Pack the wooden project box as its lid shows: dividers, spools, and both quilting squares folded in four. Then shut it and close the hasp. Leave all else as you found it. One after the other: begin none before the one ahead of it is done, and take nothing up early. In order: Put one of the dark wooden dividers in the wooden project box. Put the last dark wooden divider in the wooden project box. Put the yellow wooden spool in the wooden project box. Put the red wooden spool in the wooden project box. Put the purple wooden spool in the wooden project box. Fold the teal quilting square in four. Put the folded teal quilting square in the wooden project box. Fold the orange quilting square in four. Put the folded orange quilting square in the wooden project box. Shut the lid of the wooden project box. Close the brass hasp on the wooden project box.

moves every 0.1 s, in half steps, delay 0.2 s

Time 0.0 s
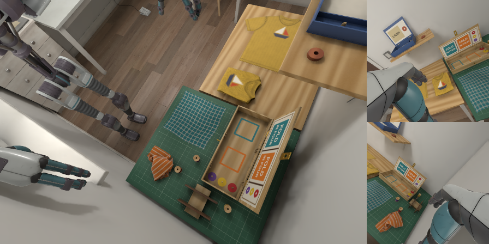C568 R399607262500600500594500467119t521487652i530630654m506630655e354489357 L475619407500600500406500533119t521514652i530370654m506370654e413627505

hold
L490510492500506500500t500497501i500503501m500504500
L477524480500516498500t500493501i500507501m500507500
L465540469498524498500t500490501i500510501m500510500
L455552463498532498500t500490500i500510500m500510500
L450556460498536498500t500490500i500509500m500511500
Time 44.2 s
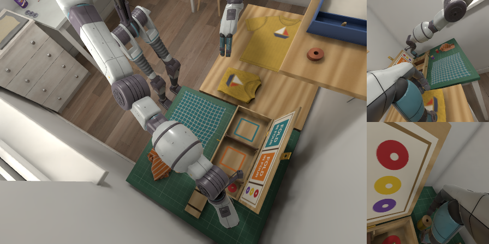C568 R510708226500600500527500404023t521527654i522588655m509554593e425640336 L522668403499600491515509598056t521480653i530404655m506404654e535652539

Rt500505500i501495500
Rt500505500i501495500
Rt500505500i501495500
Rt500503499i500497499m500500499
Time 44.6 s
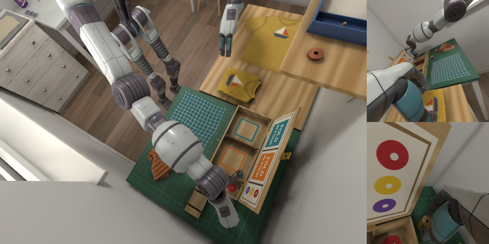C568 R510708226500600500527500404014t522534654i523582655m509554593e425640336 L522668403499600491515509598056t521480653i530404655m506404654e535652539

Rt501507498i501492498m500500497
Rt501511497i502488497m500499496
Rt501511497m500500496
Rt501512497i502487497m500500496
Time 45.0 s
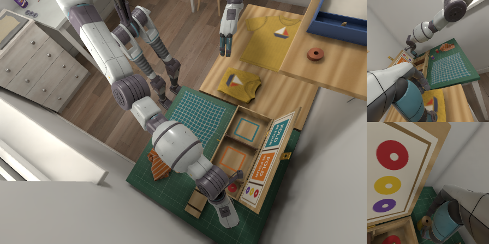C568 R510708226500600500527500404012t522536653i523581655m509554591e425640336 L522668403499600491515509598056t521480653i530404655m506404654e535652539

R500484500m500500496
R500460500m500500496
R498434509
R496420528m500500496
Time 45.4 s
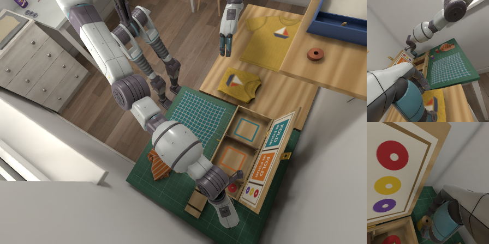C568 R510704226500600500527500404011t522536653i524580655m509554585e424640336 L522668403499600491515509598056t521480653i530404655m506404654e535652539

R493432555
R490462586m500500496e439562511
R488492603
R488504605m500501498
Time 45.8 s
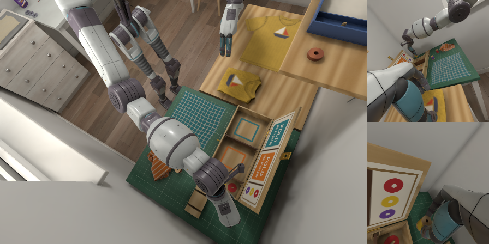C568 R509691234501600499527499404011t522536653i524580655m509554581e413649336 L522667403499600491515509598056t521480653i530404655m506404654e535652539

R491512582
R496530546
R499534516
hold
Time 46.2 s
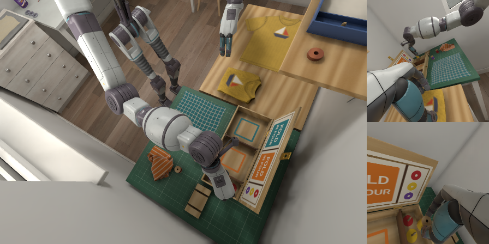C568 R506692253500600498527498404011t522536653i524580655m509555579e404661342 L522667403499600491515509598056t521480653i530404655m506404654e535652539

hold
R500500500502500500500
hold
hold
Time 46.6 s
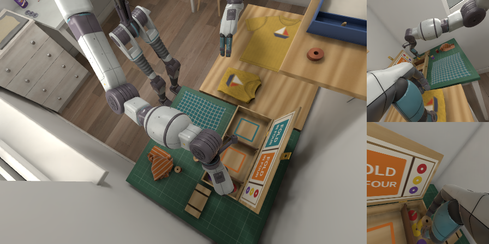C568 R507695254500600500527500404011t522536653i524580655m509555579e405661342 L522668403499600491515509598056t521480653i530404655m506404654e535652539

R499502496
R496502493498500502500
R497504495
R500506498
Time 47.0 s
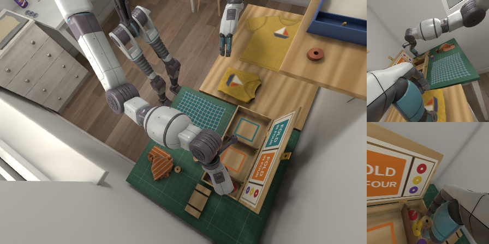C568 R506696253500600500527500404011t522536653i524580655m509555579e405661342 L522668403499600491515509598056t521480653i530404655m506404654e535653539

R500508500
R500510500
R500512500
R500514500
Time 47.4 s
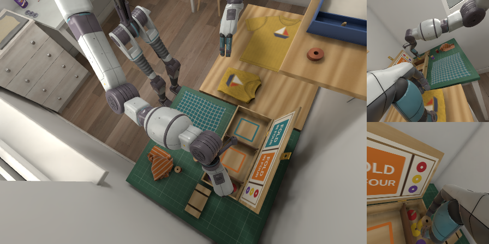C568 R506697253499600500527500404011t522536653i524580655m509555579e405661342 L522668403499600491515509598056t521480653i530404655m506404654e535652539

R500516500
R500518500
R500522500
R500522500
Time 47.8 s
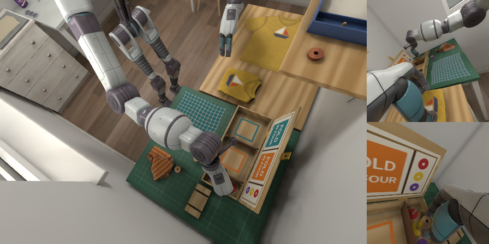C568 R506701253499600500527500404011t522536653i524580655m509555579e405662343 L522668403499600491515509598056t521480653i530404655m506404654e535652539

R500516500
hold
hold
hold
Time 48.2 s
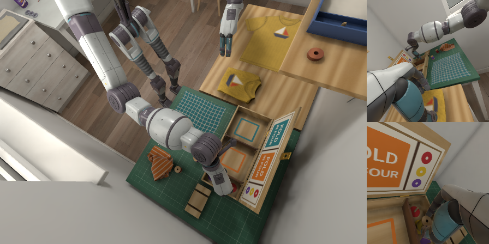C568 R506704253499600500527500404011t522536653i524580655m509555579e405663344 L522668403499600491515509598056t521480653i530404655m506404654e535652539

Rt501506499i500494499
Rt500499500i500499500
Ri500501500
Rt500499500
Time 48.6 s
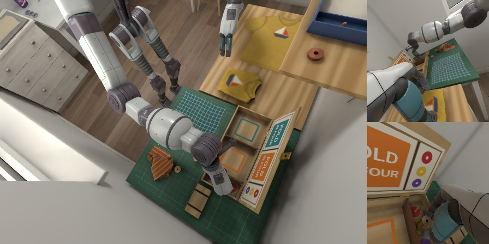C568 R506704253499600499527500404012t522536653i523581655m509555579e405663344 L522668403499600491515509598056t521480653i530404655m506404654e535652539

Ri500501500
Rt500499500
Rt500495500i500504500m500500501
Rm500499507
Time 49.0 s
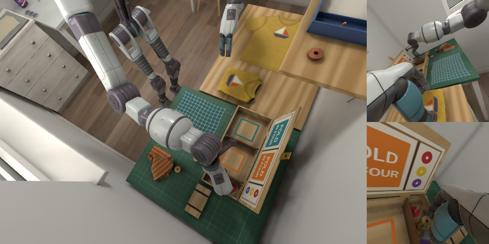C568 R506704253499600499527500404015t522534653i523583656m509555579e405663344 L522668403499600491515509598056t521480653i530404655m506404654e535652539

Rt500497500i499502499m500498509
Rm500499509
Rm500500507
Rm500500503
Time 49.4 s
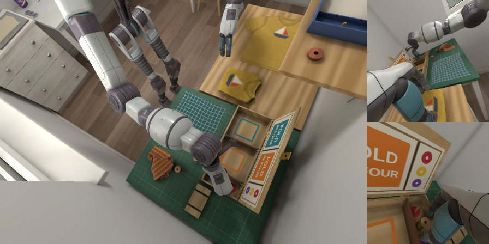C568 R506704253499600499527500404019t522530653i523586655m509553588e405663344 L522668403499600491515509598056t521480653i530404655m506404654e535652539

Rm500501502
Rm500501502
R500486500
R500464500
R487450505500502500500
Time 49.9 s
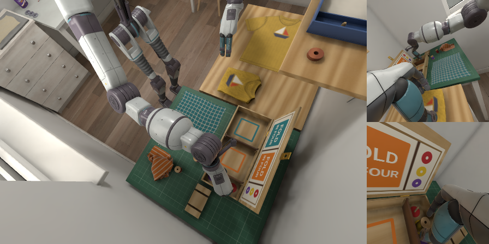C568 R506703253499600500527500404020t522530653i523586655m509554593e405663343 L522668403499600491515509598056t521480653i530404655m506404654e535653539

R462454512500508500500
R433472521500514500500e440520499
R411486525502518500500
R398498528502520500500
